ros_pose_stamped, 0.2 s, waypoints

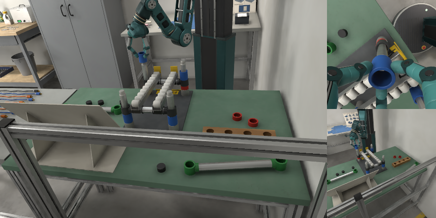R 376 -76 233, 0 0 -100, -80 60 0, 33, tips 0 -24 152, 22 13 152, -22 13 152. Base. Camera 1109 865 664, -55 -63 -54, -70 71 -11
pose: {position: {x: 0.3759, y: -0.0759, z: 0.2334}, orientation: {x: 0.450, y: -0.893, z: 0.002, w: 0.001}}
gripper: {position: 0.0331}
thumb: {thumb_x: 0.0000, thumb_y: -0.0239, thumb_z: 0.1523}
index: {index_x: 0.0217, index_y: 0.0125, index_z: 0.1522}
middle: {middle_x: -0.0222, middle_y: 0.0128, middle_z: 0.1521}
base: {forward: 0.0000, left: 0.0000, turn_left: 0.000}

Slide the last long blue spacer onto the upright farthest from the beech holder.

pose: {position: {x: 0.3759, y: -0.0760, z: 0.2193}, orientation: {x: 0.449, y: -0.893, z: 0.002, w: 0.000}}
gripper: {position: 0.0184}
thumb: {thumb_x: 0.0000, thumb_y: -0.0110, thumb_z: 0.1469}
index: {index_x: 0.0047, index_y: 0.0031, index_z: 0.1439}
middle: {middle_x: -0.0063, middle_y: 0.0034, middle_z: 0.1445}
